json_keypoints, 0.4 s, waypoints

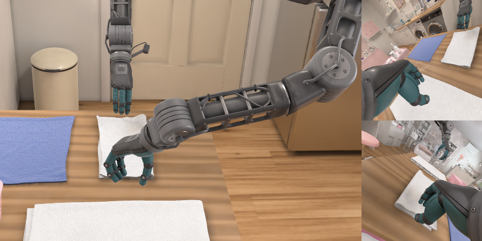R 336 -248 50, 9 11 -99, 59 79 14, 29, tips 15 25 124, 21 68 125, 4 69 125, -12 69 122. L 615 139 158, 0 1 -100, -34 94 1, 38, tips 15 -20 124, 21 -73 125, 4 -73 125, -13 -74 122. Base. Camera 1266 932 968, -60 -60 -54, -74 67 7
{"right": {"points": [324.9, -260.5, 168.9, 321.5, -266.8, 46.7, 350.2, -228.3, 53.5], "thumb": [14.9, 24.9, 124.5], "index": [20.9, 68.3, 125.2], "middle": [4.1, 68.5, 125.4], "ring": [-12.2, 68.9, 121.7]}, "left": {"points": [615.6, 138.3, 277.9, 605.6, 166.6, 158.1, 625.2, 111.6, 157.7], "thumb": [15.3, -19.9, 124.4], "index": [20.9, -73.3, 125.2], "middle": [4.0, -73.2, 124.9], "ring": [-12.6, -74.3, 121.6]}, "base": [0.0, 0.0, 0.000]}

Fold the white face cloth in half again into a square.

{"right": {"points": [336.7, -257.9, 137.7, 332.6, -264.0, 15.5, 360.3, -224.5, 22.3], "thumb": [15.3, 24.9, 123.8], "index": [21.1, 68.9, 125.3], "middle": [4.2, 68.8, 125.2], "ring": [-12.7, 68.4, 121.6]}, "left": {"points": [616.1, 138.1, 278.3, 605.9, 166.9, 158.6, 625.8, 111.2, 158.1], "thumb": [15.3, -19.7, 124.3], "index": [21.0, -73.7, 125.1], "middle": [4.0, -74.0, 125.1], "ring": [-13.0, -74.8, 122.2]}}
